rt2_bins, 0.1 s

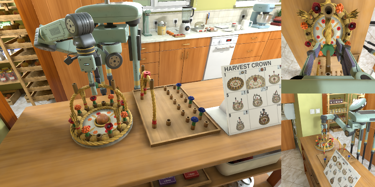R 611 1 207, 0 0 -100, -99 -16 0, 46. Base. Camera 1153 221 522, -84 -4 -54, -3 100 -4

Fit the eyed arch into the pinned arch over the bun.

0 128 128 138 128 128 139 158 128 128 128
